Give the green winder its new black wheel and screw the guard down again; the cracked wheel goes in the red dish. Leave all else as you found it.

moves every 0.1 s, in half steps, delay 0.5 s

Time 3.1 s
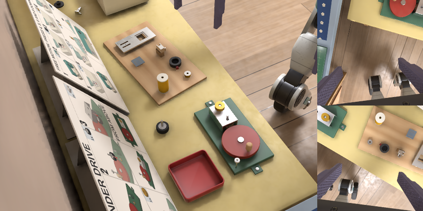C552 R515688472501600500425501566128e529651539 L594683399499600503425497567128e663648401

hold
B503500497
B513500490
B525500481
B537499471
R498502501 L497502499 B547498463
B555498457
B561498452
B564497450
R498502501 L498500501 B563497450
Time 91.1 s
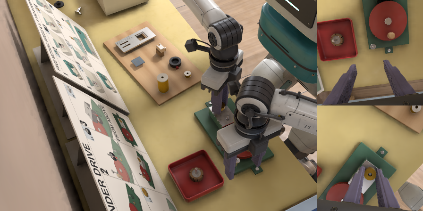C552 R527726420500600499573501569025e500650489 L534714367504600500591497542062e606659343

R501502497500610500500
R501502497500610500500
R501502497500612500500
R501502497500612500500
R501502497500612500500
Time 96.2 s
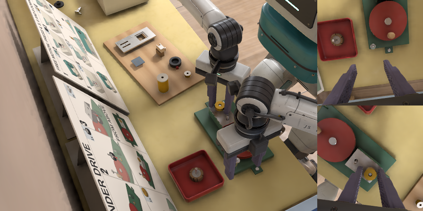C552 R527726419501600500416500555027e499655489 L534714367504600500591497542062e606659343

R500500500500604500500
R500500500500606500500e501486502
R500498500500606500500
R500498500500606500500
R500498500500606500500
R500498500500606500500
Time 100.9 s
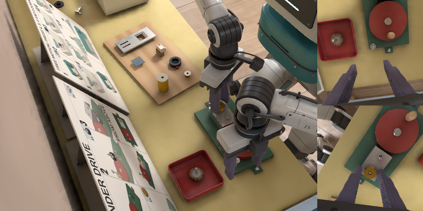C552 R528723419500600501438500422038e505635489 L534714367504600500591497542062e606659343

R543448520
R526466512
R513484506
R506494501
hold
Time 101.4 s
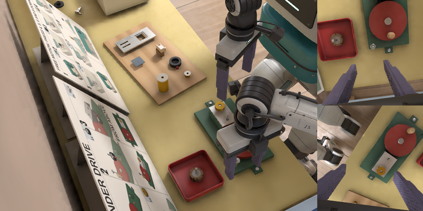C552 R540703425500600500438500422128e509623494 L534714367504600500591497542062e606659343

hold
hold
hold
hold
R500502500
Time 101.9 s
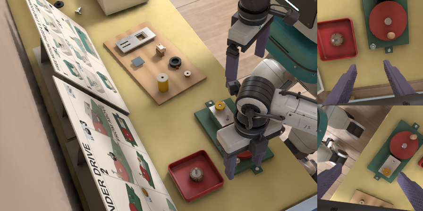C552 R544698426500600501438501422128e511620494 L534714367504600500591497542062e606659343

hold
hold
hold
hold
hold
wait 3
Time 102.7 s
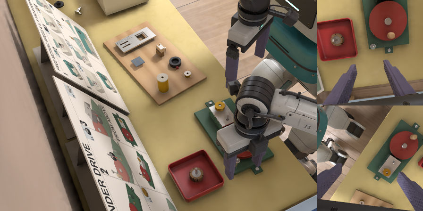C552 R544698426500600501438501422128e511620494 L534714367504600500591497542062e606659343

hold
hold
hold
hold
hold
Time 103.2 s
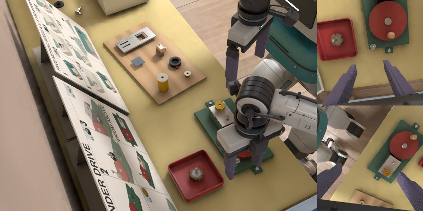C552 R544698426500600501438501422128e511620494 L534714367504600500591497542062e606659343

done
